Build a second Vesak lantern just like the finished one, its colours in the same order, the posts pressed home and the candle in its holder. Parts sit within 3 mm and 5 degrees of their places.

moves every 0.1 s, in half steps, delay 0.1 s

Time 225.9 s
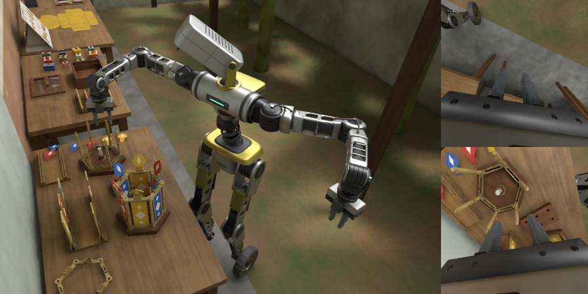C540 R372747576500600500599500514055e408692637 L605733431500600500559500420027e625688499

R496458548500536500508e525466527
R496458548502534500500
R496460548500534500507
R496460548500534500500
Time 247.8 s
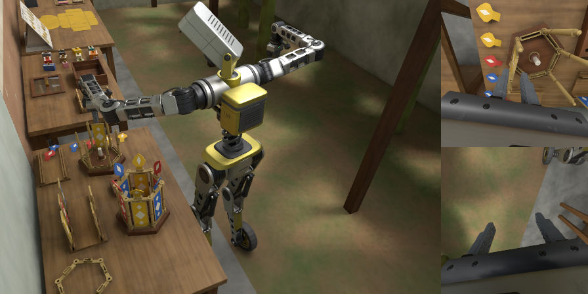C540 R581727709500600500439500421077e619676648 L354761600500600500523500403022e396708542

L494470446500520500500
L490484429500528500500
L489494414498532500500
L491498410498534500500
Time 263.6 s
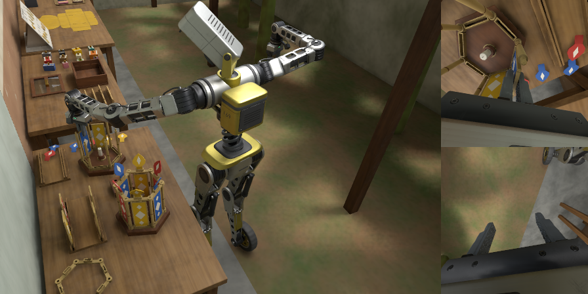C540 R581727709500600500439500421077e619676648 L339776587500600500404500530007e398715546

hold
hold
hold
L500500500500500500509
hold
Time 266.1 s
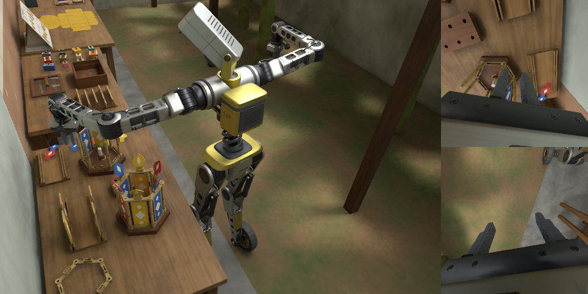C540 R581727709500600500439500421077e619677648 L344755541501600500400501498023e405698504

L509498413500484498500
L509498413500484500500
L509498411500482500500
L509498411500482500500e522470477
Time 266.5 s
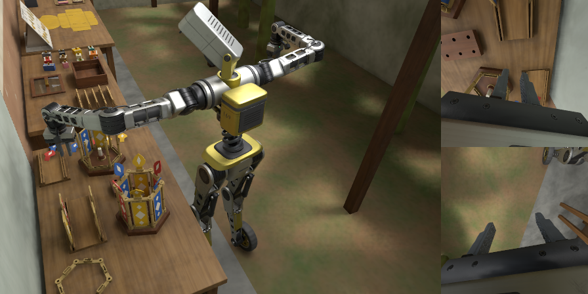C540 R581727709500600500439500421077e619677648 L346755522501600501401502485023e411687497

L509500413500482498500
L509500413500482498500
L511502408498484500500
L509500409500484500500
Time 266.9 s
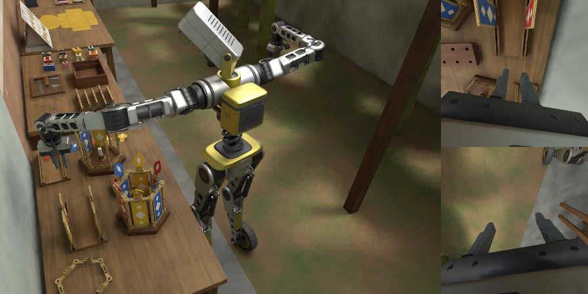C540 R581727709500600500439500421077e619676648 L348755503502600501404502472023e415681493

L509498413500482500500
L509502421500484498500
L507510429500486498500
L506524448500490500500
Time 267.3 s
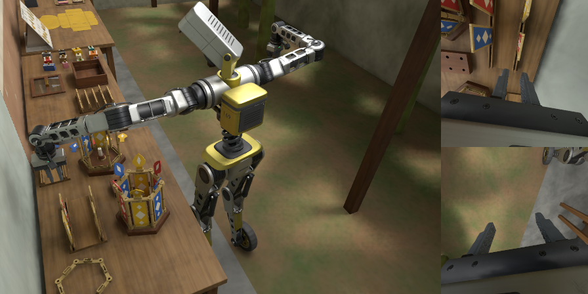C540 R581727709500600500439500421077e619676648 L350755485502600501408502461023e417680491

L504538467498492500500
L503544485
L501544496
L502534500
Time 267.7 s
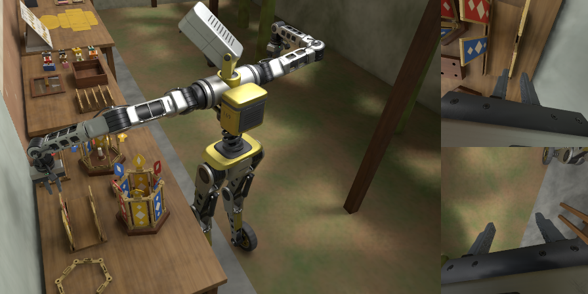C540 R581727709500600500439500421077e619676648 L350761477502600501411503455023e416684492

L500522500
L500510500
hold
hold
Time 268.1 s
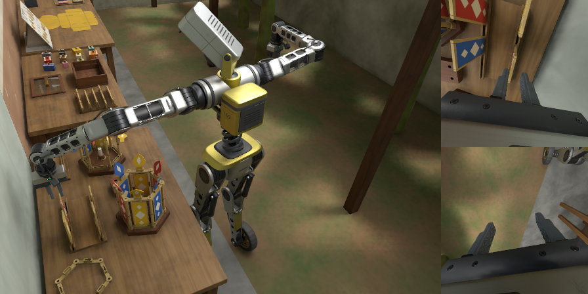C540 R581727709500600500439500421077e619676648 L351767477502600501411503455023e414686493

hold
L500504500
L502510502500500502500
L507520503499500504500
L508526500
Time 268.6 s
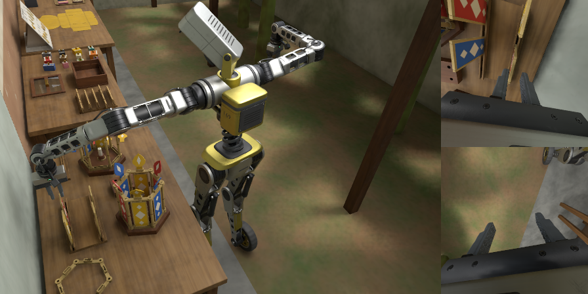C540 R581727709500600500439500421077e619676648 L351768477502600501411502455023e414686493

L506534501498500502500
L504536501498500502500
L502534502498500502500
L500528500
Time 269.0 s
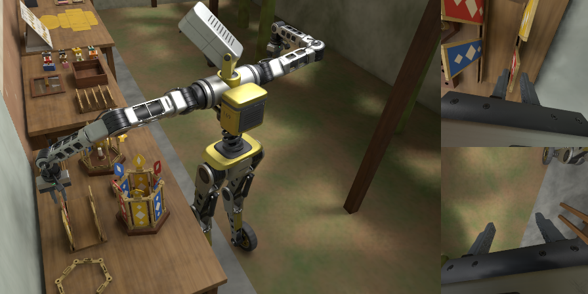C540 R581727709500600500439500421077e619676648 L352774477500600500411499455023e414686493

L500520500
L500512500
L500506498
L500502500
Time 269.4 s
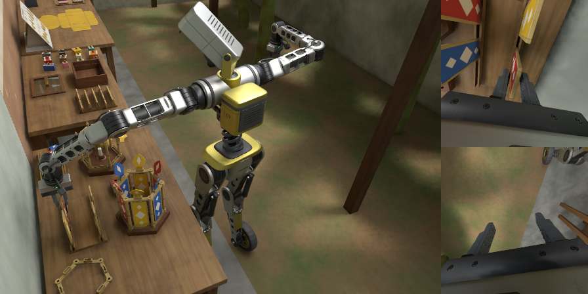C540 R581727709500600500439500421077e619676648 L352779477499600499411499455023e413688494

hold
hold
L500500500500500500477
hold
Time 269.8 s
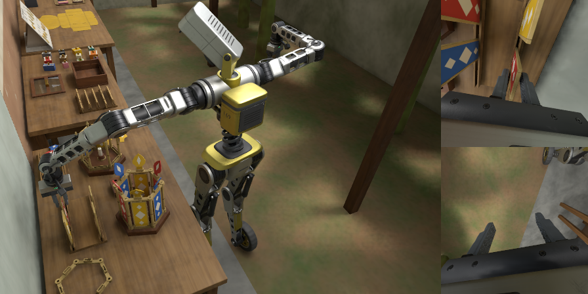C540 R581727709500600500439500421077e619676648 L352779477499600499411499455021e413689494

hold
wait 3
L500496500
L500492500
L500482500
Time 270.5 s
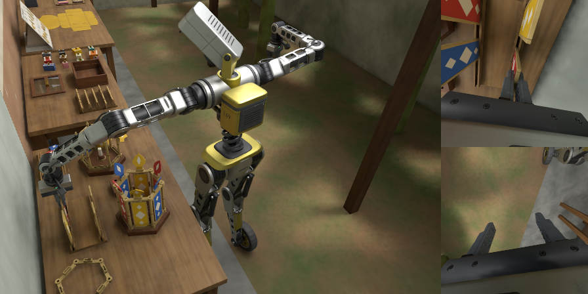C540 R581727709500600500439500421077e619676648 L352779477499600499411499455005e413688494

L500472500
L500460498
L500448500
L500430500
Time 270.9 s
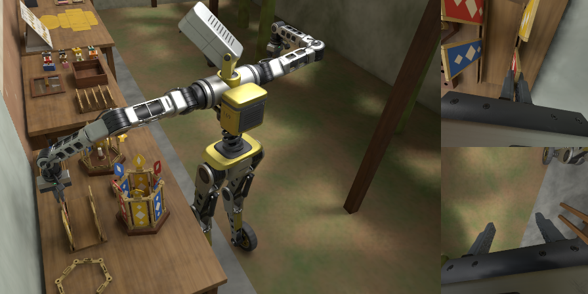C540 R581727709500600500439500421077e619676648 L352772477499600499411499455005e415685492

L500416502
L502408502
L500404500
L500400500
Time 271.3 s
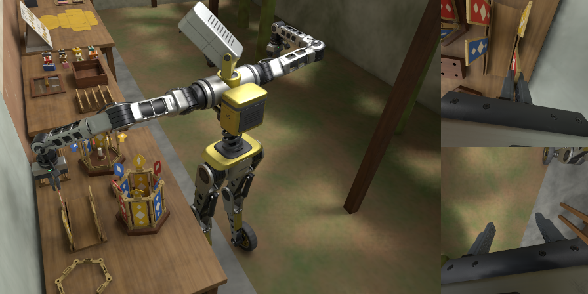C540 R581727709500600500439500421077e619676648 L352754477499600499411498455005e420677489

L500400502
L499408506e511466504
L499418515
L499440535502498500500
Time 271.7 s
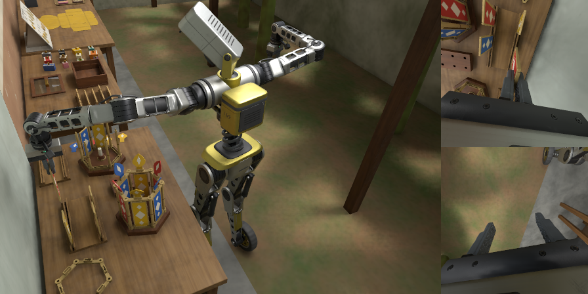C540 R581727709500600500439500421077e619676648 L352734478499600499411499455005e423670488

L496460554502494500500
L492482573500492498500
L490494584500492500500
L489502592500492500500e487492519
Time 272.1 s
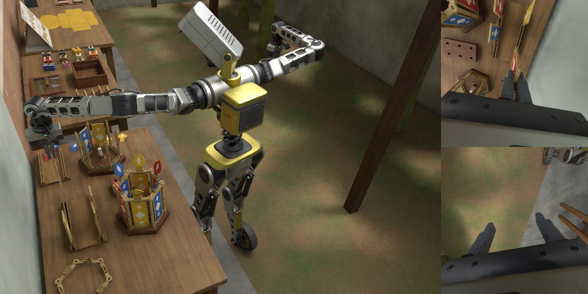C540 R581727709500600500439500421077e619676648 L351726491500600499413499451005e424666490

L491500591500492500500
L491498591502492500500
L489498592502492500500
L491500591502492500500e472504526
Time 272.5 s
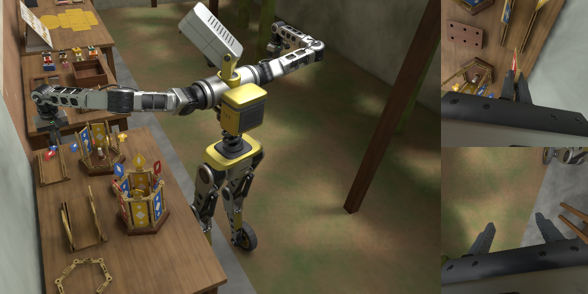C540 R581727709500600500439500421077e619677648 L349726510499600499416499446005e420665494

L491500591500492500500
L492498593502492500500
L491498591502492500500
L491500591500492500500e470492545
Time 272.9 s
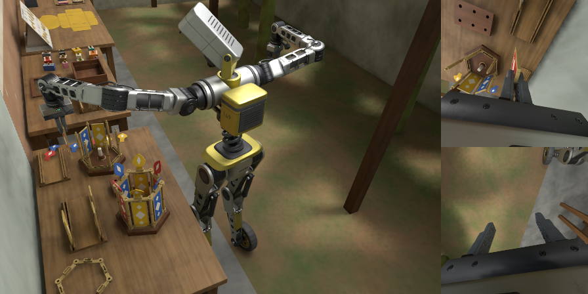C540 R581727709500600500439500421077e619677648 L347725530500600499419500441005e414666500

L491500591500492500500
L489498592502492500500
L489498592502492500500
L489498590502492502500
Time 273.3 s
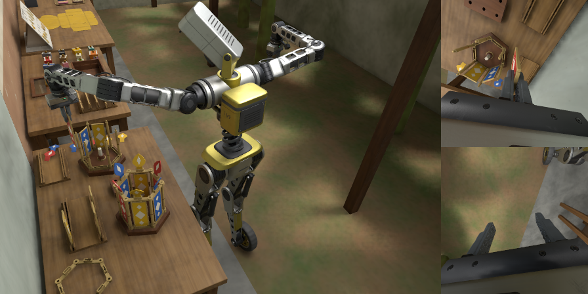C540 R581727709500600500439500421077e619676648 L346726549501600499423500436005e408664511

L490502585502492502500
L493514569502494500500
L495528550500496500500
L497546527
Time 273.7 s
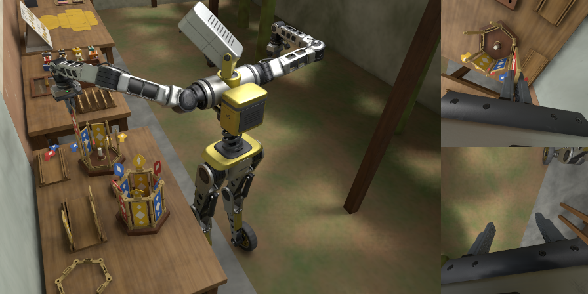C540 R581727709500600500439500421077e619676648 L344728565501600499426500433005e403661525

L498562511
L498576502e489522508
L498584500
L498586500
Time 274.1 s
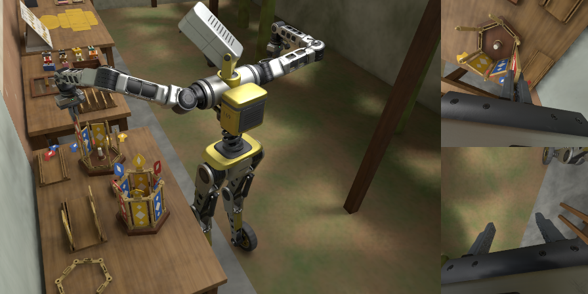C540 R581727709500600500439500421077e619676648 L344742568501600499427500432005e401665529

L498586500
L500582498
L500576498
L500562498
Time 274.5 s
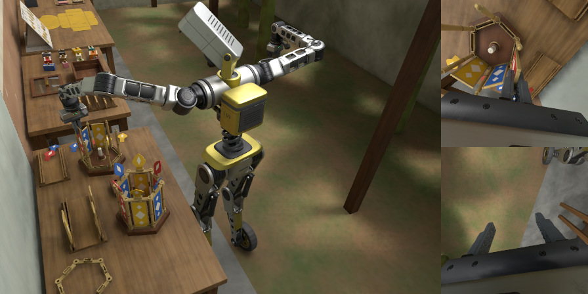C540 R581727709500600500439500421077e619676648 L343760568501600499427500432005e398672532

L500548498
L502532500
L502522502
L500512502
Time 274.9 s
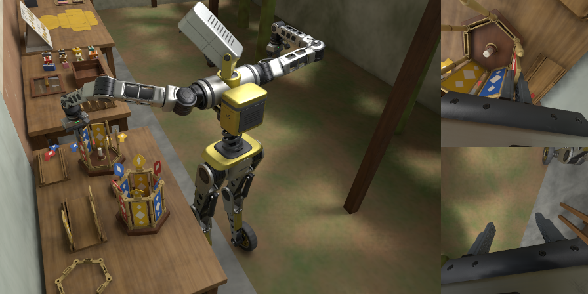C540 R581727709500600500439500421077e619676648 L344769567501600499427500432005e396678534

L498508500
hold
hold
hold
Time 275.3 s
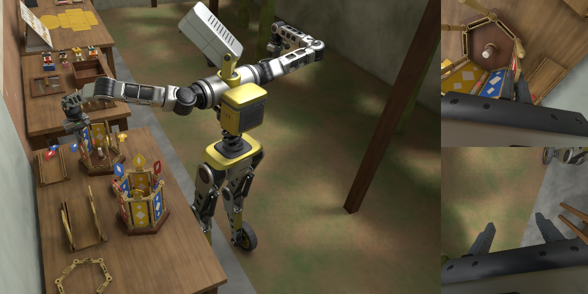C540 R581727709500600500439500421077e619676648 L343770567501600499427500432005e396679535

L502502500
L502504500502498500500
L502506498
L502506498
L500508500
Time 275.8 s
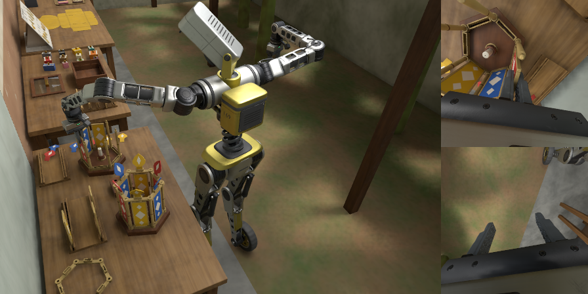C540 R581727709500600500439500421077e619676648 L344771567501600500427501431005e396679535

L500510502
L500512500500500502500
L500512500
L502514500e499498516
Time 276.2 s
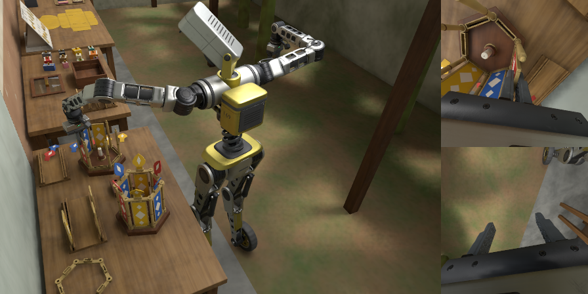C540 R581727709500600500439500421077e619676648 L344774567500600500427500432005e396680535

L500514500e499494527
L500510500e499494525
L500508500
Le499496515
